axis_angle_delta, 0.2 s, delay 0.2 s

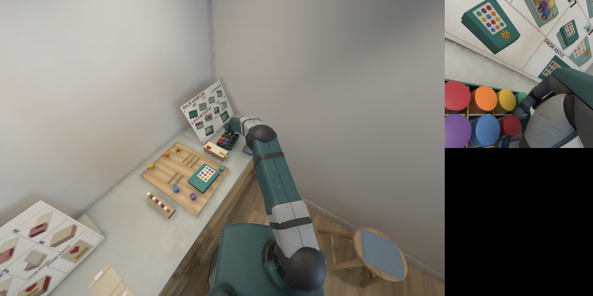R 753 255 43, 7 -13 -99, 86 51 0, 18, tips 15 24 125, 15 68 126, 7 45 64. Base. Head 9 51. Camera 15 185 815, 62 10 -78, 16 -99 0

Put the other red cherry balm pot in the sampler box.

position: 0.0 0.0 0.0; rotation: 0.77 0.16 0.62 0.1; gripper: 2.3; thumb: 0.0 -0.3 0.0; index: 0.0 0.4 0.0; middle: 0.0 -0.1 0.3
base: 0.0 0.0 0.0
